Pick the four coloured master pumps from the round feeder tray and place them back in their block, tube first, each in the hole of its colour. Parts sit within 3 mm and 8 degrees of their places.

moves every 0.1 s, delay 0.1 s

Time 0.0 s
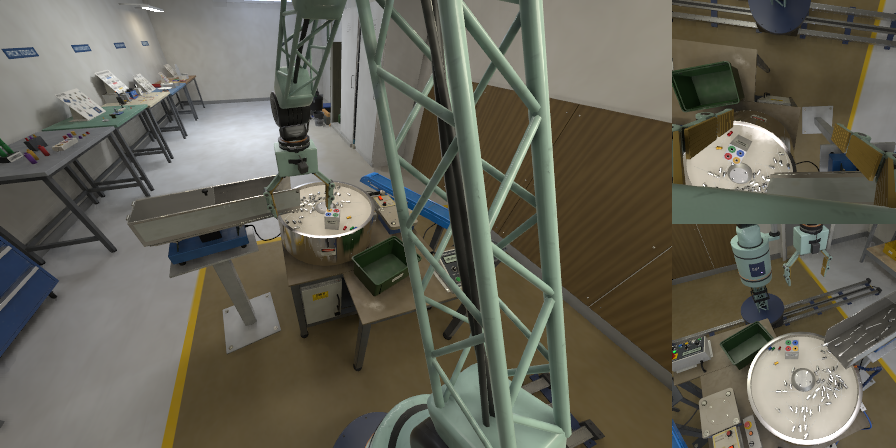C540 R466623408501600499403501475176e505464325

hold
R502501503
R505502507
R511505517500501500500
R519509528500503500500
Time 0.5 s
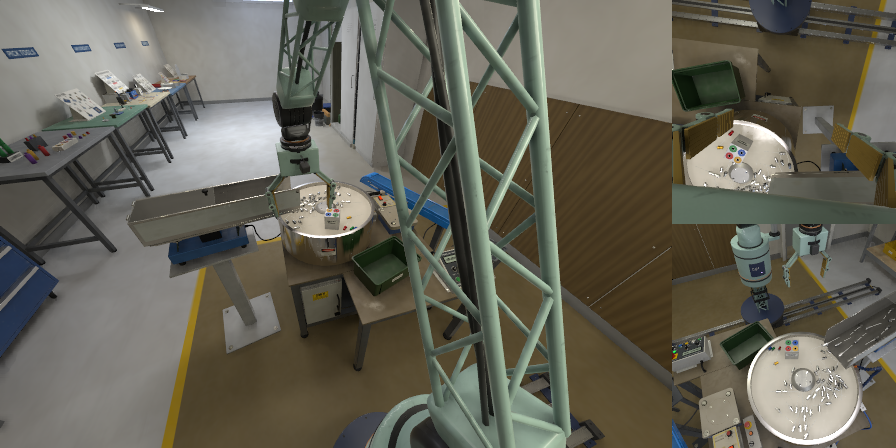C540 R467623410501600499403501475176e506464326

R527516539500509501500
R533520547501515501500
R536522551501521501500
R537523552501526500500
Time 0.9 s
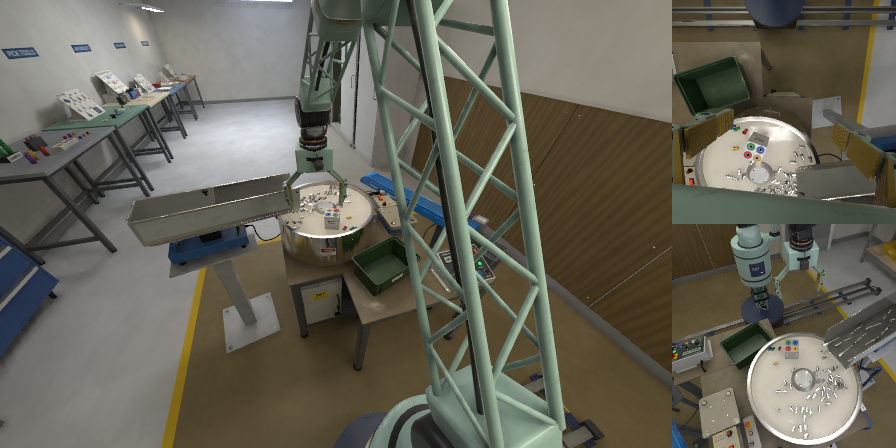C540 R479630427499600498400499491176e509470338

R536525553502528500500
R535526554502529499500
R534527554502528499500
R533528553502528499500
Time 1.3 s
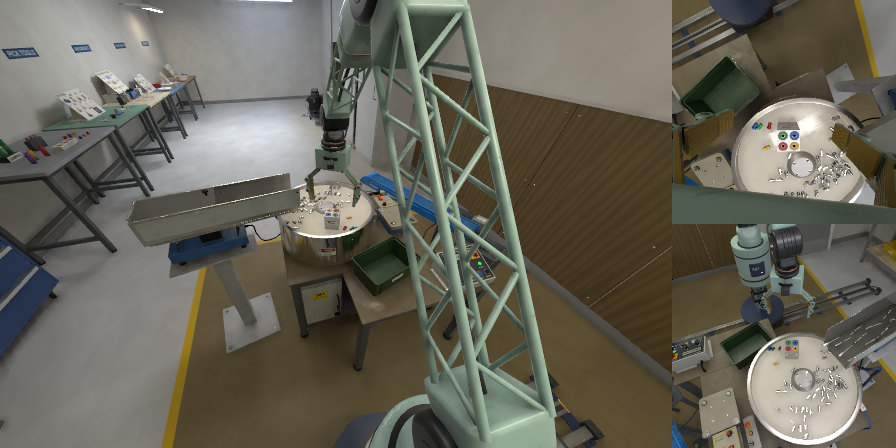C540 R494640449498600497405499532176e516483356

R531527548503526498500
R528525541503522498500
R520519529503516498500
R512513517503509499500
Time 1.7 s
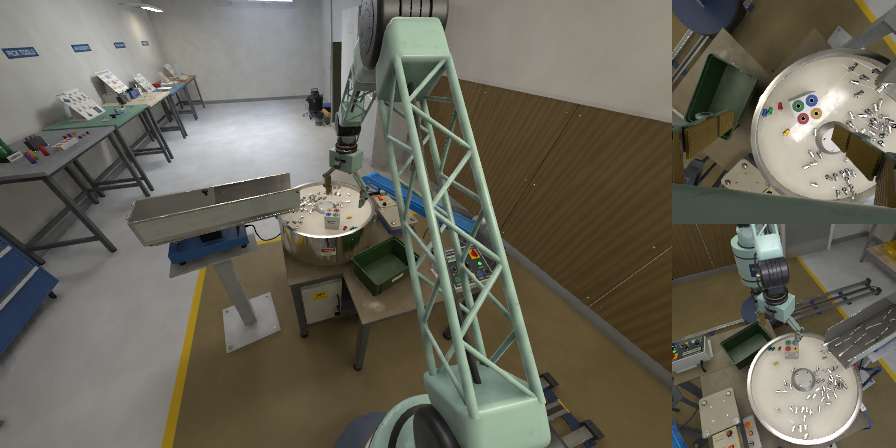C540 R507651468499600497422501563176e522498372

R504507506503504499500
R501503501
hold
hold
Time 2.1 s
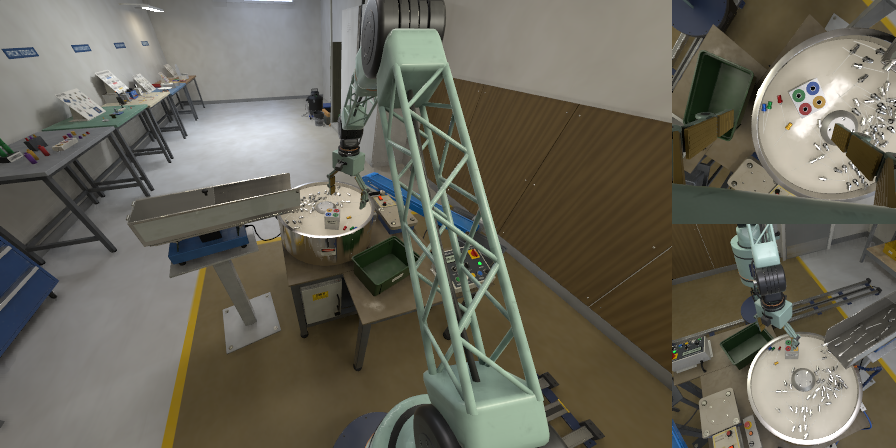C540 R509654471499600499426500568176e523502376

R500499499500500500460
R501498498500498499460
R502497495501494498460
R503497489502486497500
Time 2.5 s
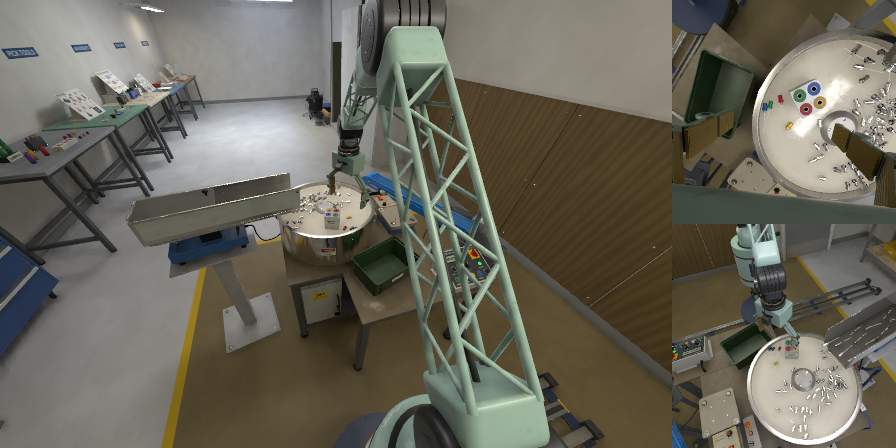C540 R509654470500600499425501566176e523501375

R505498484503478496500
R506501478503471494500
R506504474502465493460
R505508474501462493460
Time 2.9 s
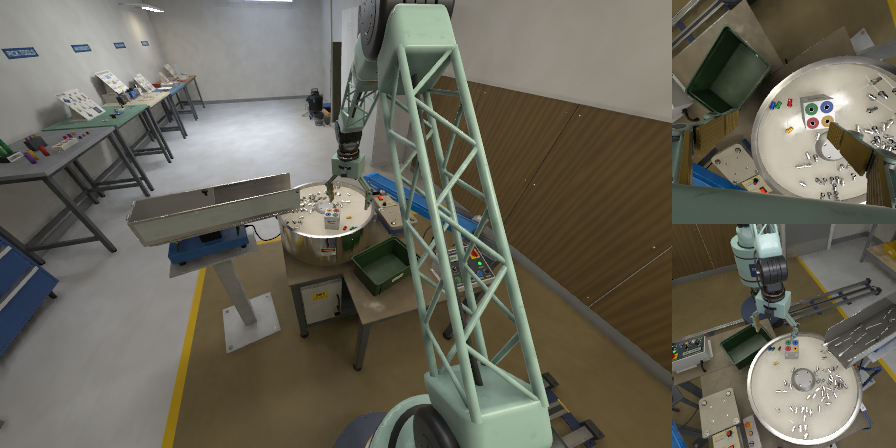C540 R511654463506600505406504535156e522495369

R505512475500462493460
R502518481499462494460
R497522489499462495460
R493524501498462495460
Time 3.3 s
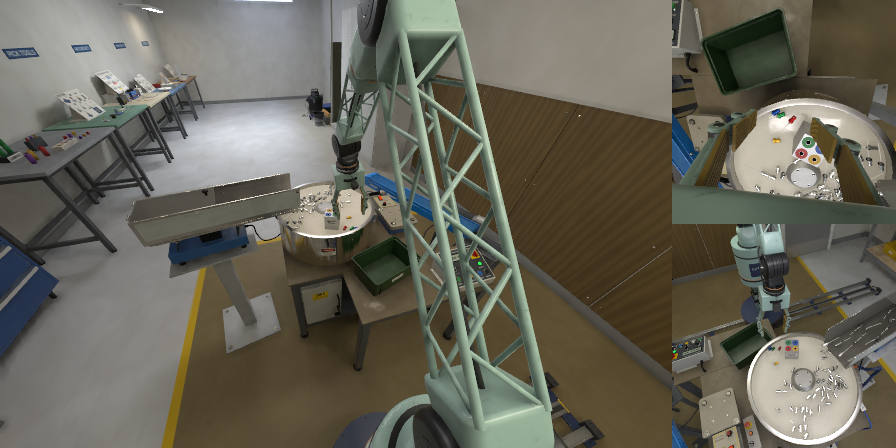C540 R513660454510599511403512477098e520490364

R490523510497462496460
R490522516497462497460
R492521517498464497469
R494519513498468498500
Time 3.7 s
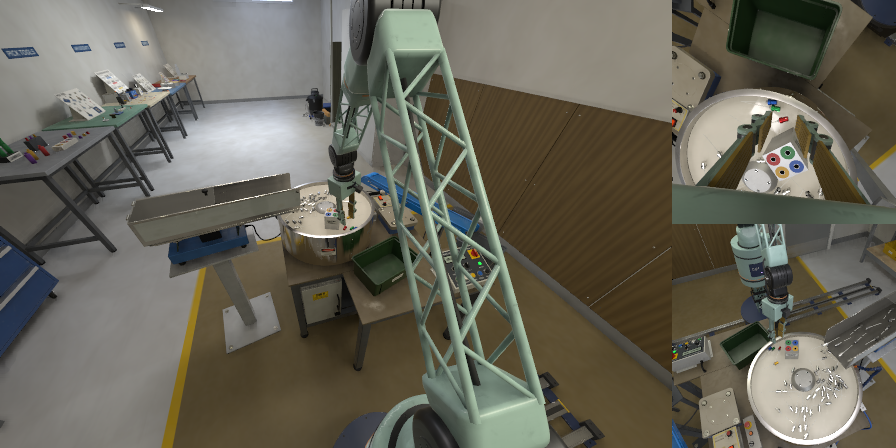C540 R509670458509599512432515428041e517496370

R495518510499474499500
R498513505500483500500
R499507502500490501500
R501504500
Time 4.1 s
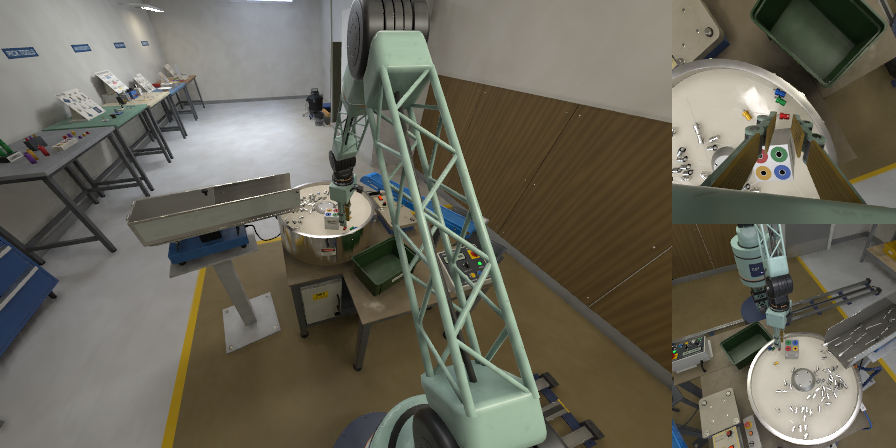C540 R507676462507599513460514409031e517503375

hold
hold
hold
R500506501500498500500
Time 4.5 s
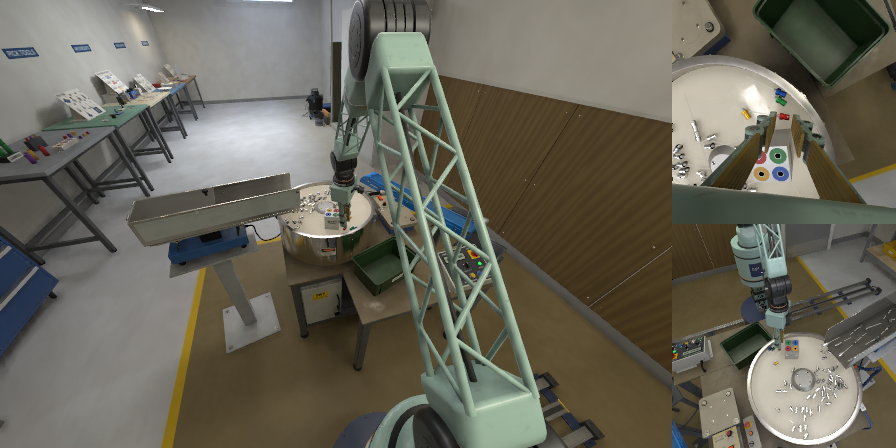C540 R508677462506599513462514408031e517503375

R500512503500496500500
R500516503
R501516502501498500500
R501513501
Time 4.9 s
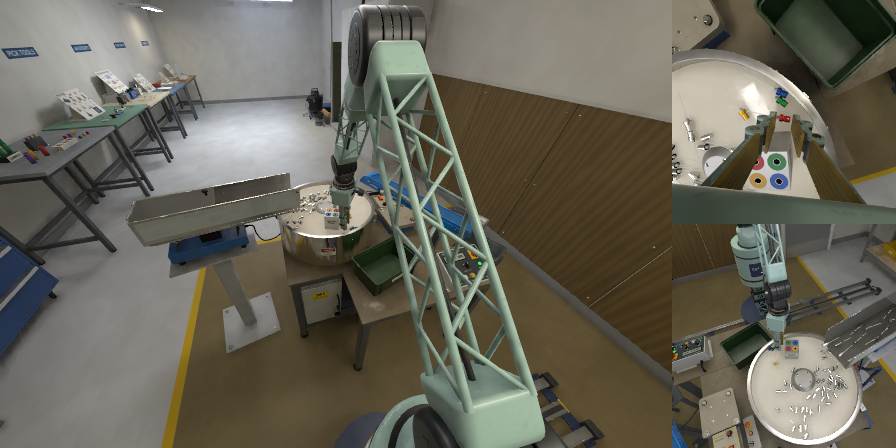C540 R508682463505599513466514407031e517506378

R500511501
R499505500
hold
R500500499
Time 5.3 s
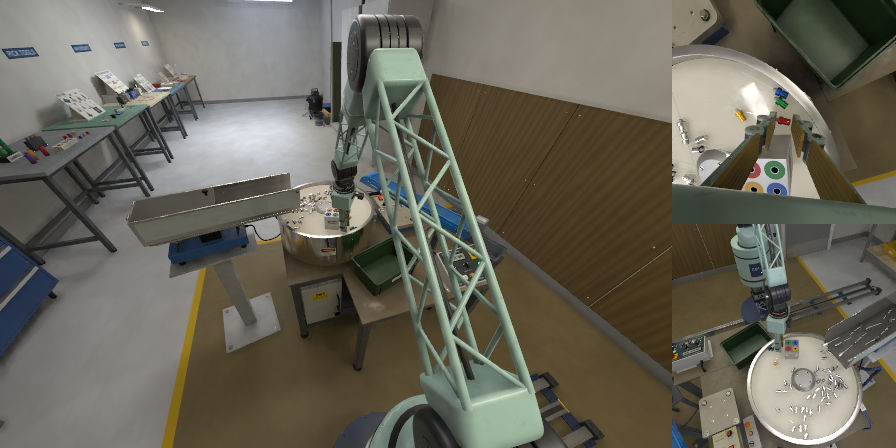C540 R508686463505599513467514407031e517509380

R500501500500500500489
hold
R500500500
hold
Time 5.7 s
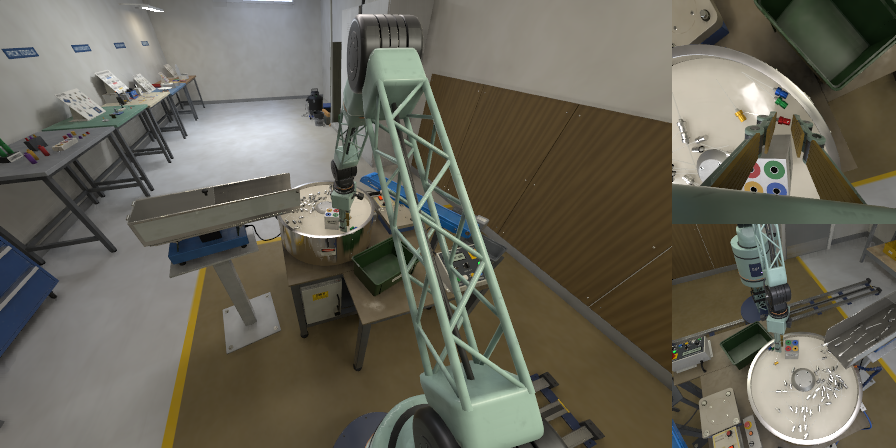C540 R508686463505599514467515407028e517509380

hold
hold
hold
hold
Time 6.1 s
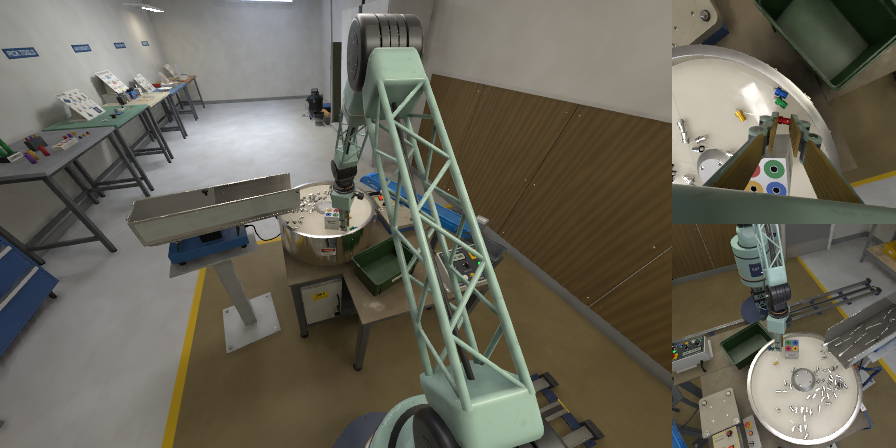C540 R508686463505599514467515407023e517508380

hold
R500497500
R501493501500501500500
R503486503500505500500
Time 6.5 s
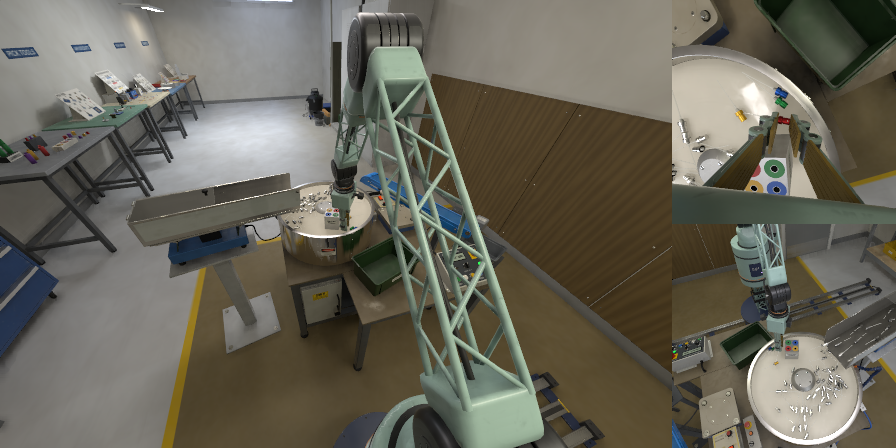C540 R508685463505599514466515407023e517508379

R506483507500510500500
R514488515499514500500
R521497523499517500500
R525503527500518500500
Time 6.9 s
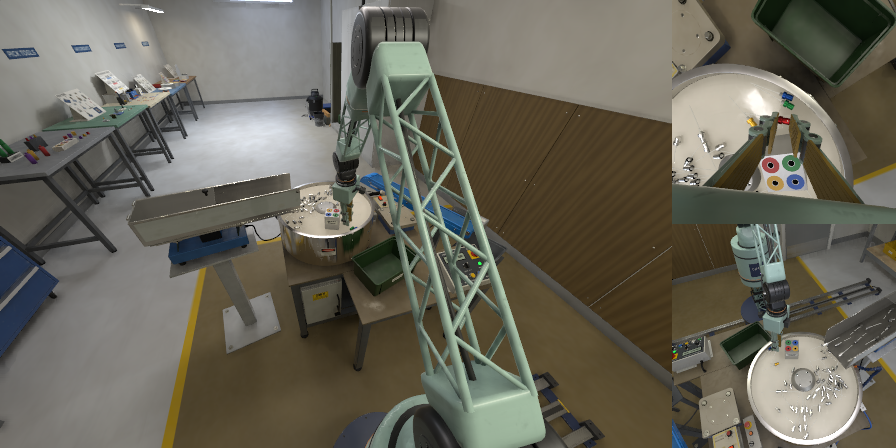C540 R512679467507599512452514414023e519506379

R524503526500518499500
R518508520501515499500
R511516512501512499500
R505515505501507499500
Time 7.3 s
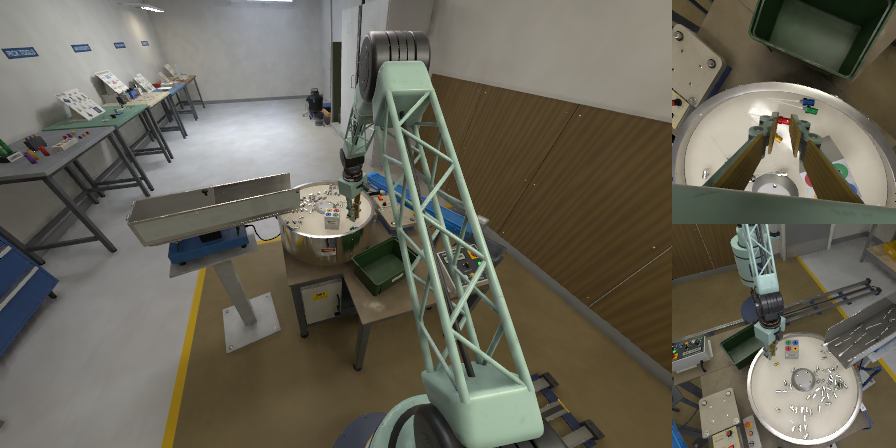C540 R521682476510599509432513428023e523514384

R501510501
R500504500
R500501500502500500508
R500502500501500500500
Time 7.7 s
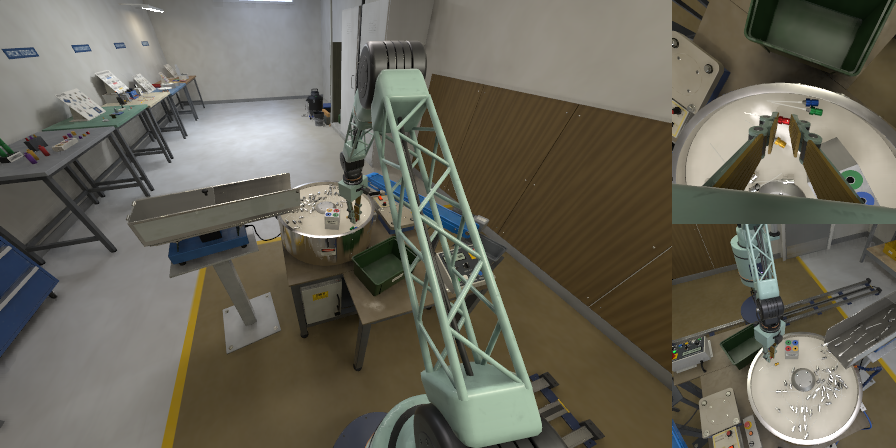C540 R521686477511599509429514431023e523518387

hold
hold
R500500500
hold
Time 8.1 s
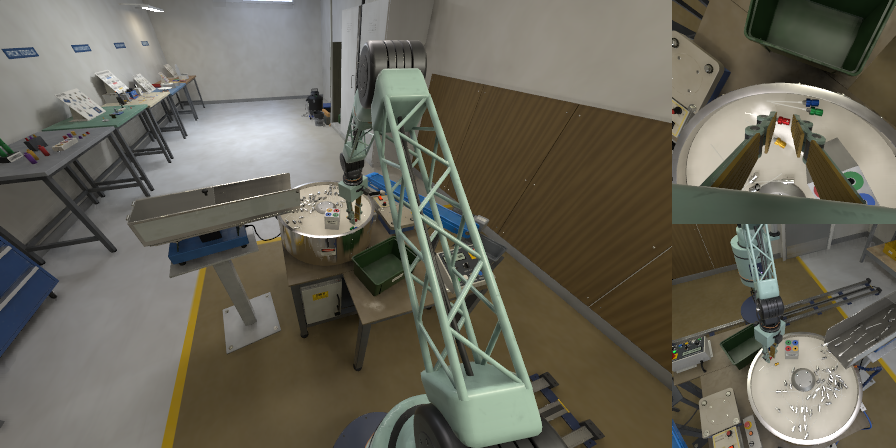C540 R521686477511599510429515431031e523517387

hold
hold
hold
hold
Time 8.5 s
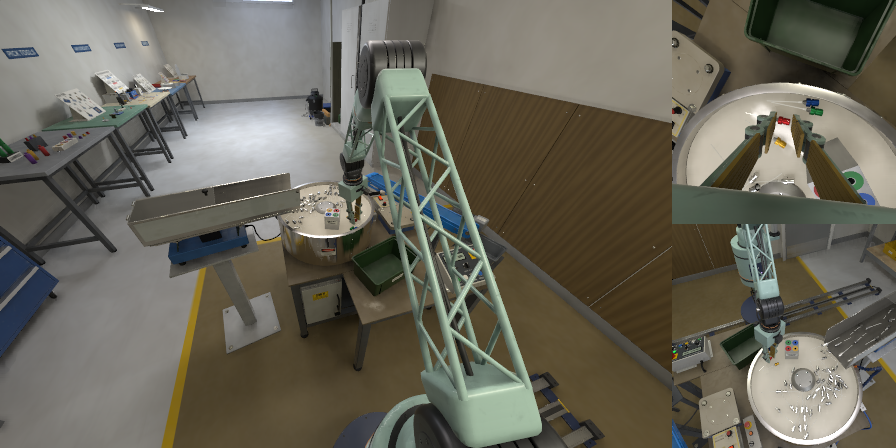C540 R521686477511599510429515431031e523517387

hold
hold
hold
hold
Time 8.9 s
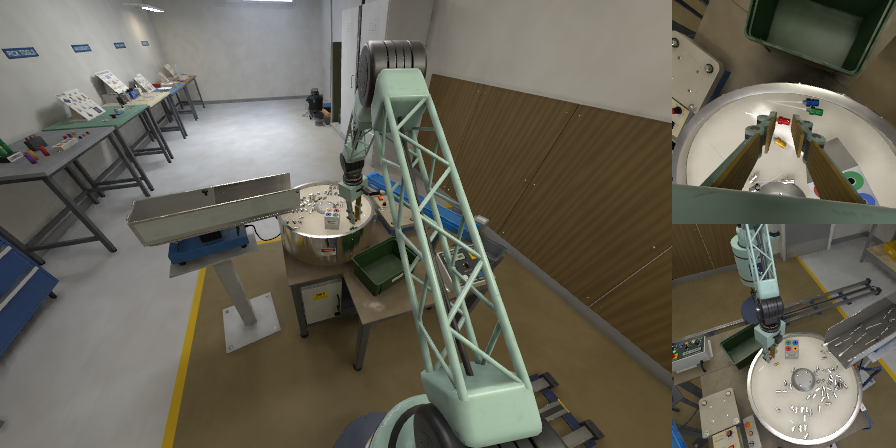C540 R521686477511599510429515431031e523517387

hold
hold
hold
hold
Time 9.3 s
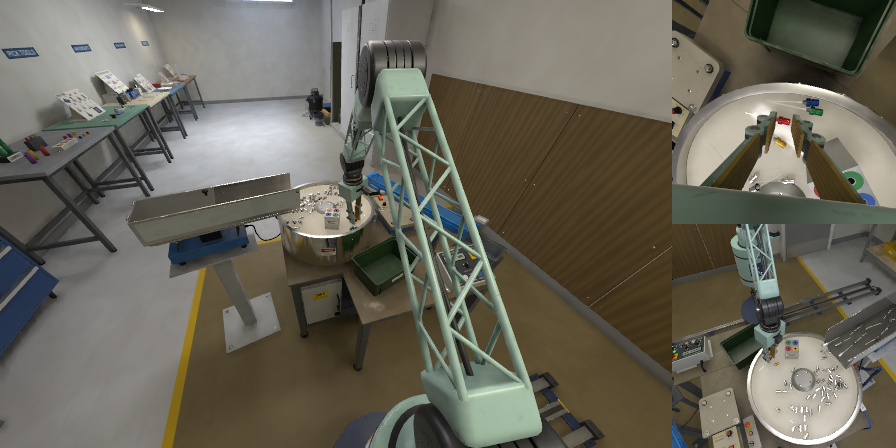C540 R521686477511599510429515431031e523517387

hold
hold
hold
R500498500
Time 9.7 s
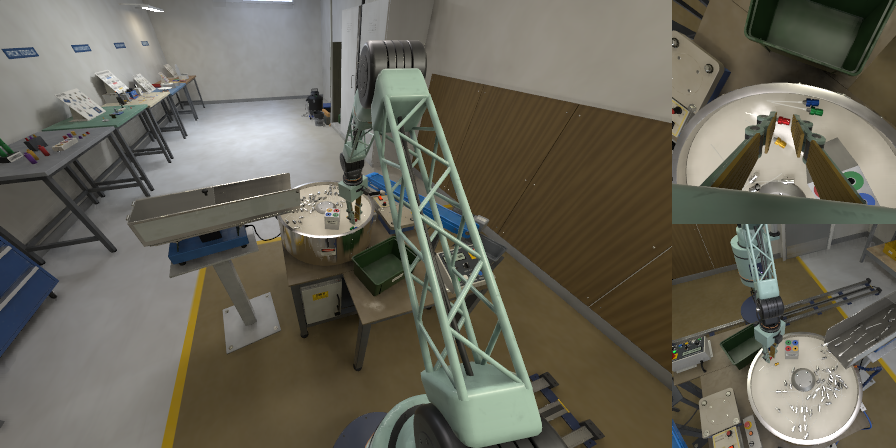C540 R521686477511599510429515431031e523517387

R500496500500501500500
R500494500500504501495
R499494500501511502500
R499493500501519502500
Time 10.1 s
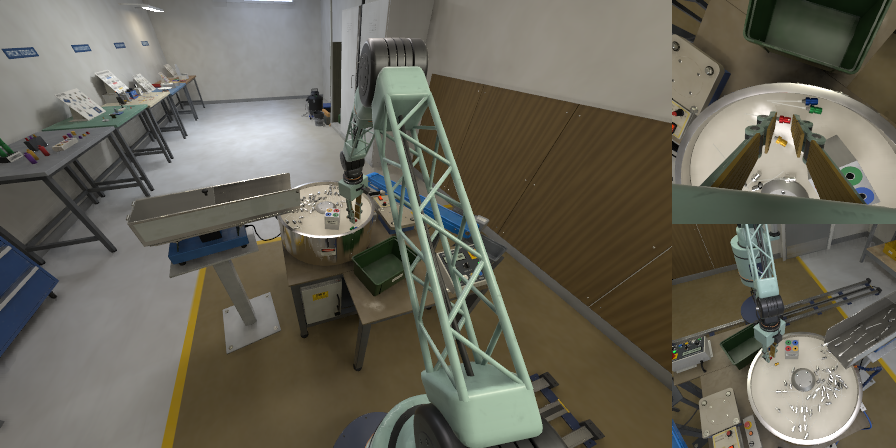C540 R521684477510599510426514434030e524517386

R500492500501528503500
R500492500502534504500
R501492500502537504500
R500492500502538504500
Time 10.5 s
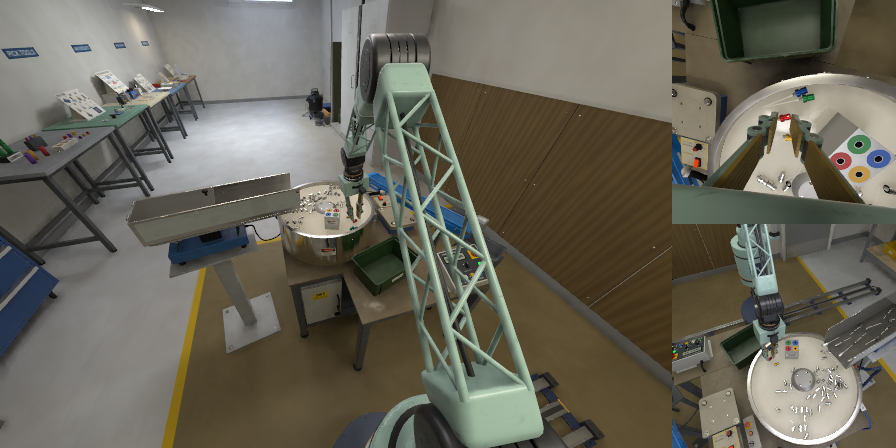C540 R521681477509599508405511472026e524515385

R499492501501539504500
R499492500501539504500
R498494499501538504500
R497497498501537504500
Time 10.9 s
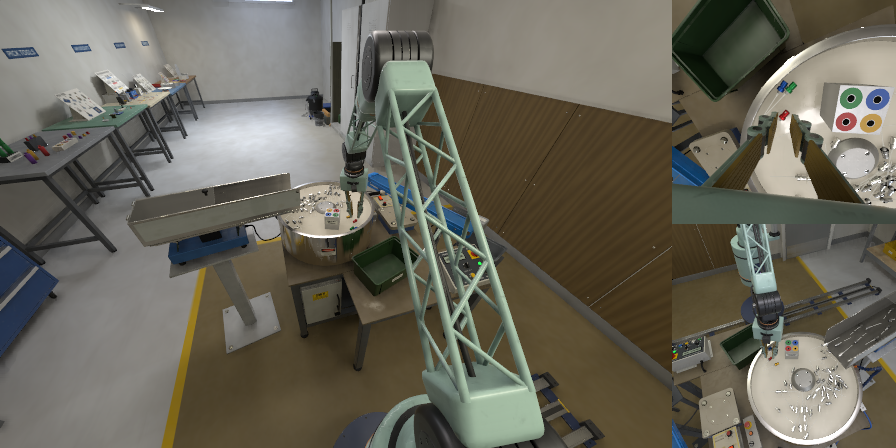C540 R521677477508600505405506530026e525514385

R498501499501533503500
R499504499501528502500
R500505499501519502500
R500503499500510501500
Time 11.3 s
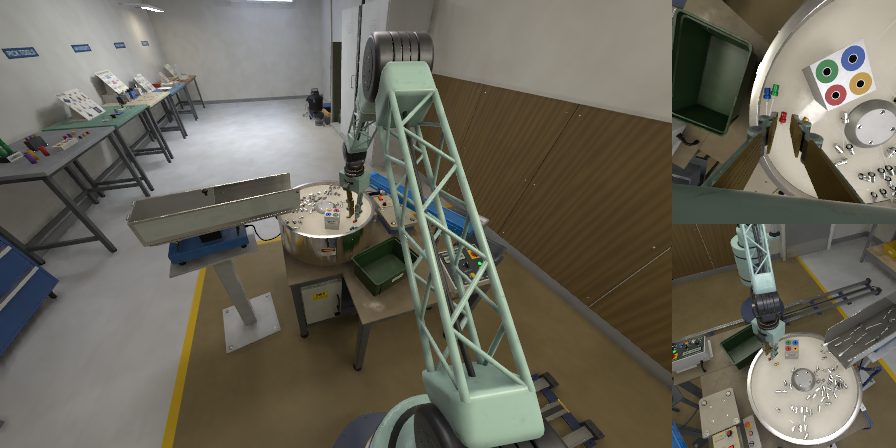C540 R520678476506600504428501570026e525514385

R500502500500504501500
R500501500
hold
hold
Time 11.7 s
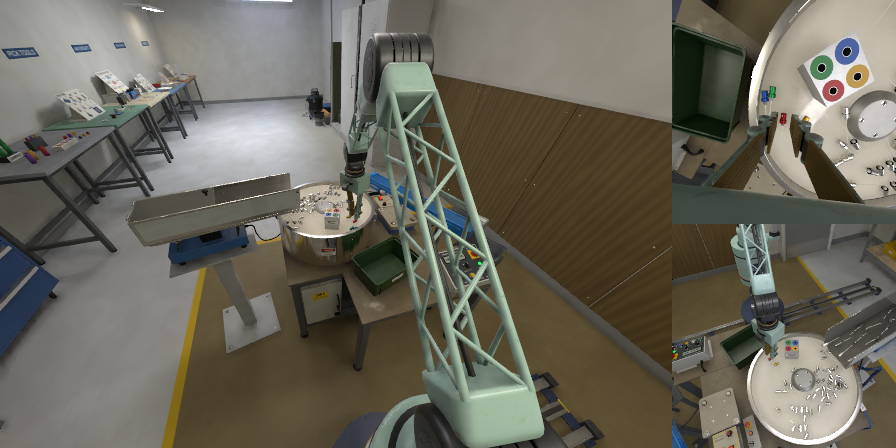C540 R520678476505600504432500574026e526515385

hold
R500506500
R501512500500499500500
R501517499
R501516499
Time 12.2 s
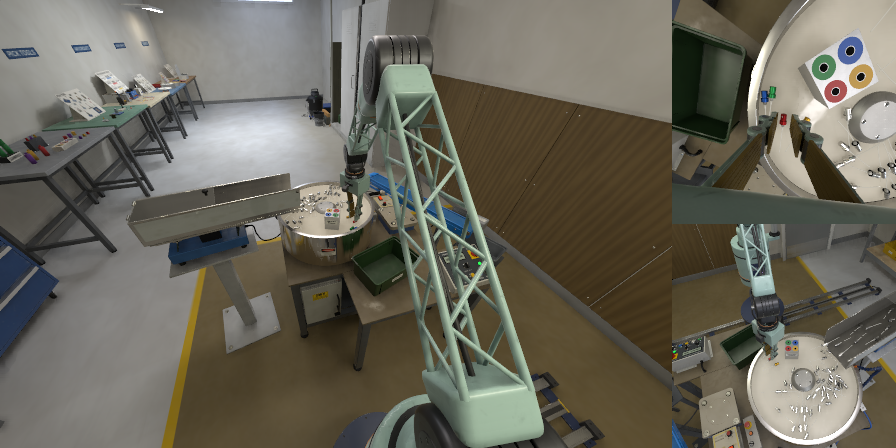C540 R520681476505600504432500573026e526516386

R500513499
R500510499
R500506499
R500503500
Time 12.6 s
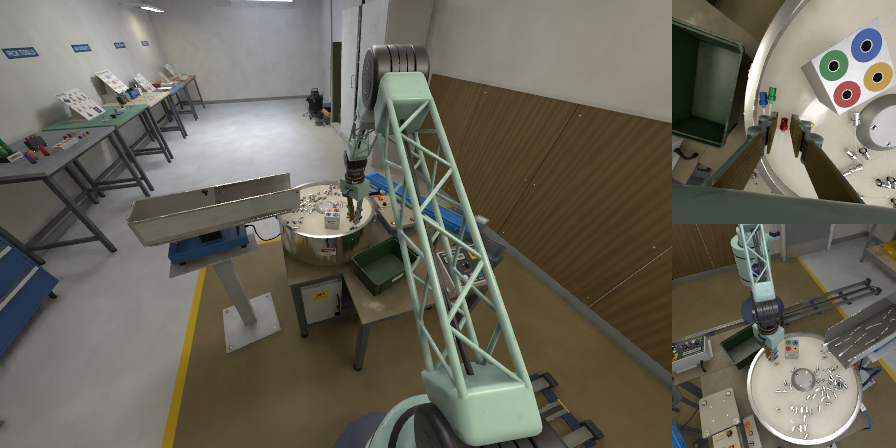C540 R520687476505600504432501573026e526519388

hold
R500500500500500500486
hold
hold
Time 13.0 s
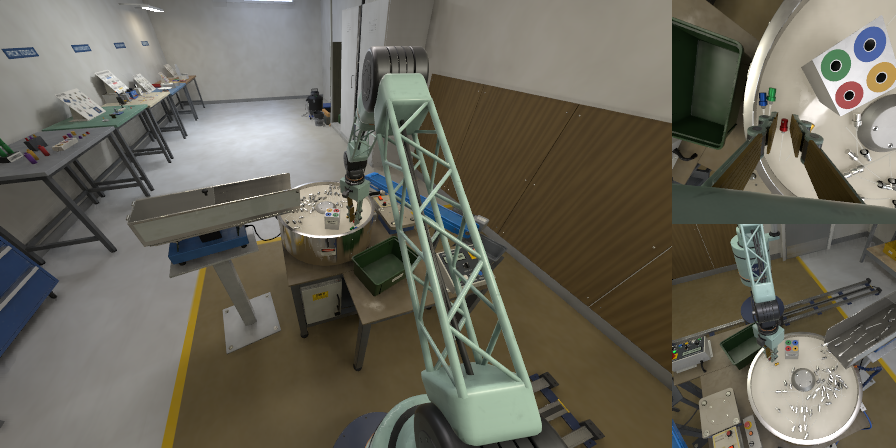C540 R520688476505600504432500573026e526520388

hold
hold
hold
hold
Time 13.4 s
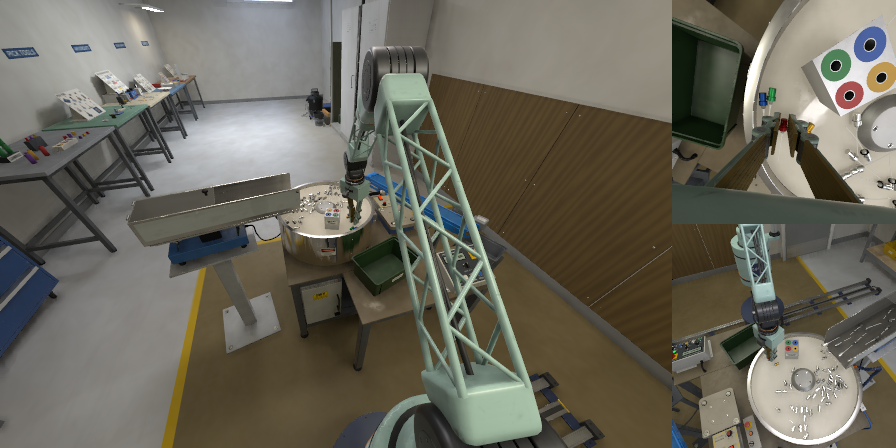C540 R520688476505600504432500573015e526520388

hold
hold
hold
hold
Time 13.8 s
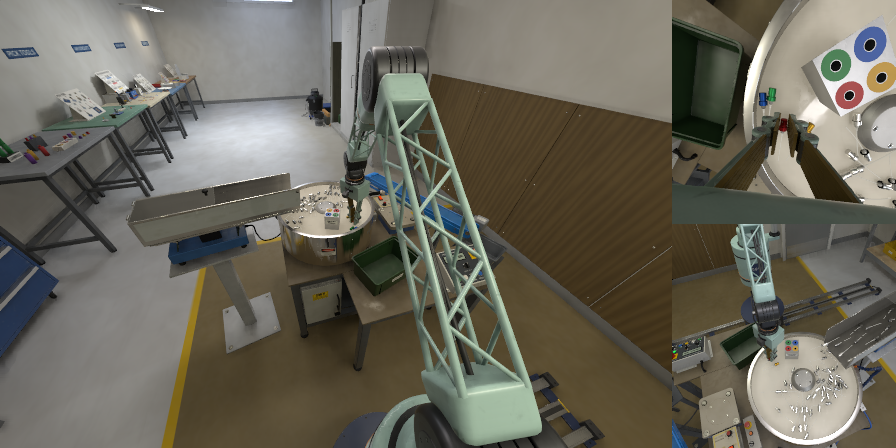C540 R520688476505600504432500573015e526520388

hold
hold
hold
hold
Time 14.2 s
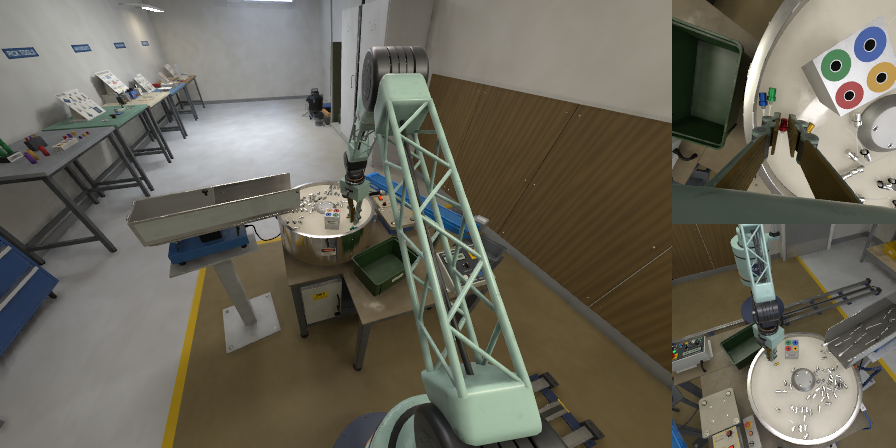C540 R520688476505600504432500573015e526520388

R500497500
R500494500
R500487500499500500500
R499481500498502502500
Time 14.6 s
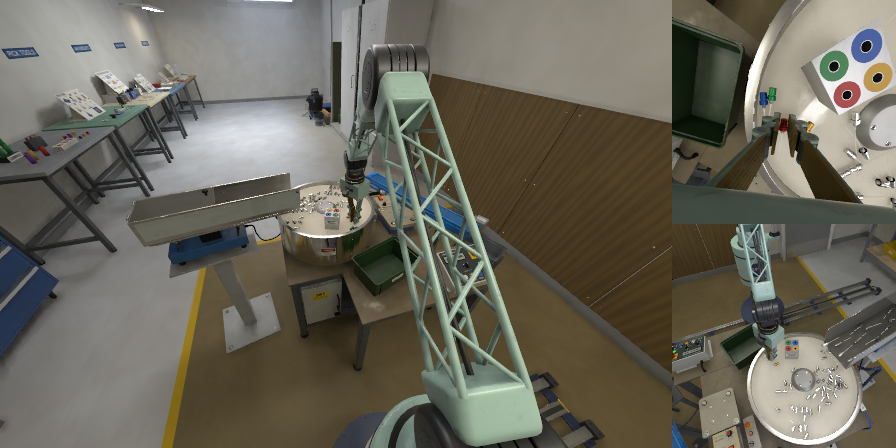C540 R520686476505600504432500573015e526519388

R498475500494506505500
R497472500489509510500
R495471500484512516500
R492470499481515522500
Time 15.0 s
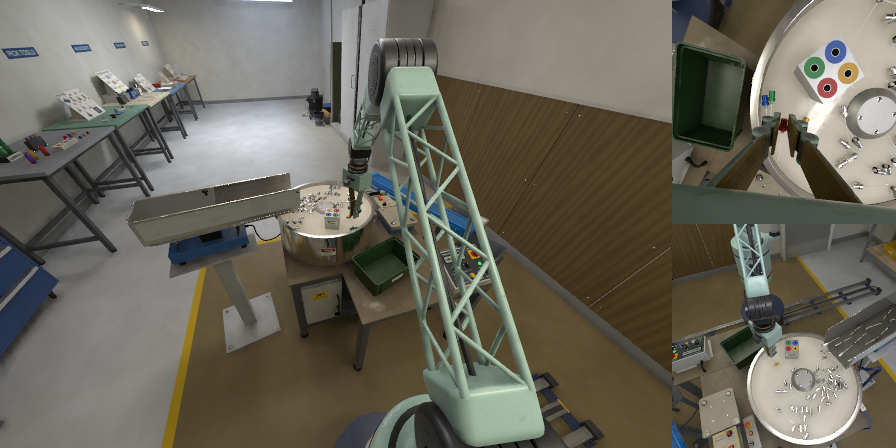C540 R519675475496600494439502579015e529517387

R490470499480516527500
R488471499481515531500
R486471499483514534500
R486472499484514536500
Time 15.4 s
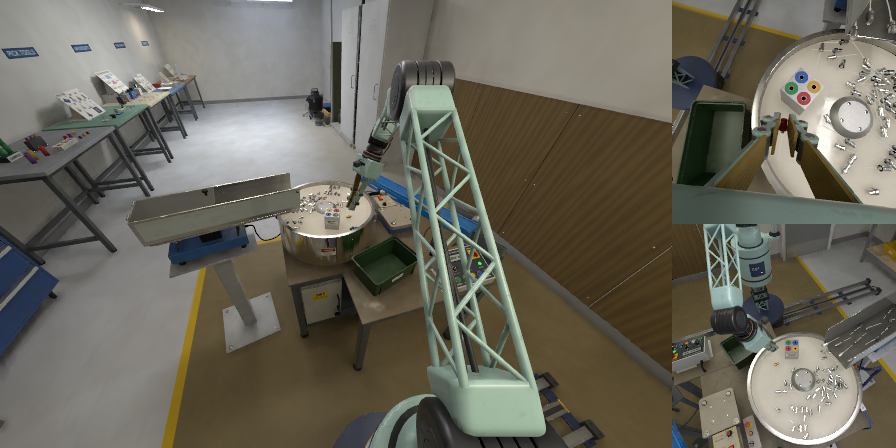C540 R514662475460588475457506590015e543526393

R485472500486513538500
R484472501488512539500
R483472502490511539500
R484475503491510538500
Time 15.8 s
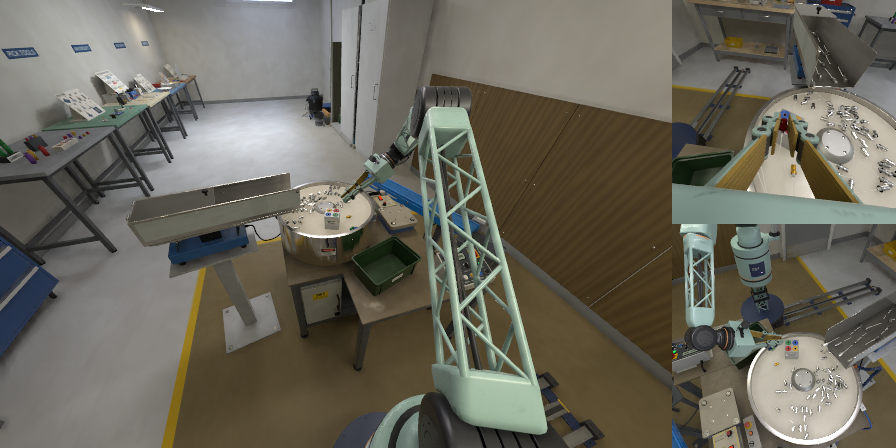C540 R507649475420554473470504595015e560539398

R484485504493508535500
R486496504496506530500
R491504503497504521500
R497506501498502513500
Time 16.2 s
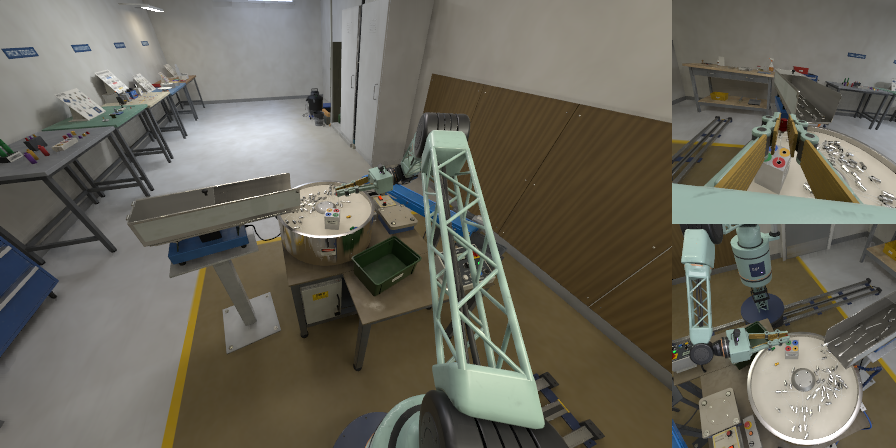C540 R501644476403514479478500598015e567555403

hold
R500503500500501502500
hold
hold
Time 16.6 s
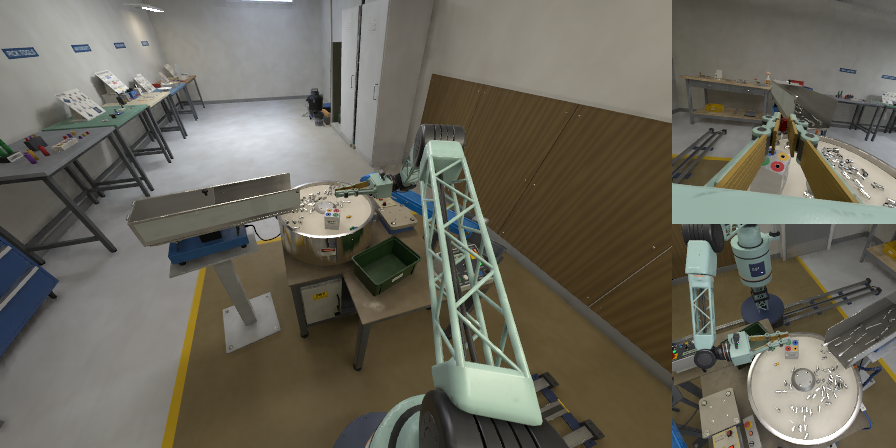C540 R500645476402506480480500598015e568563405

hold
R500504500
R500510500
R500520500
